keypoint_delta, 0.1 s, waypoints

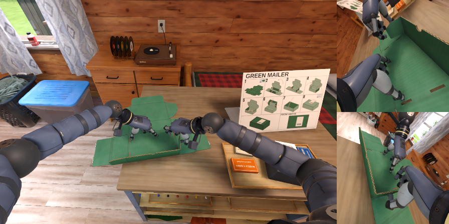R 32 577 392, -12 99 8, -84 -14 52, 30, tips 16 16 107, 16 78 108, 6 43 75, -10 41 66, -21 39 59. L -116 620 434, -1 100 1, -99 0 -17, 73, tips 15 14 122, 15 -106 124, 7 -43 74, -10 -40 66, -22 -39 59. Base. Head -12 46. Camera 632, 0 72 70, 100 0 0

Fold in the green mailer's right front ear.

R452510485498500507493502472t500501499i500500500m500500500r500500500l501500499 L501520499510498501481501494t495493501i503506503m500500499r500500499l500500500 B500500500 E497500
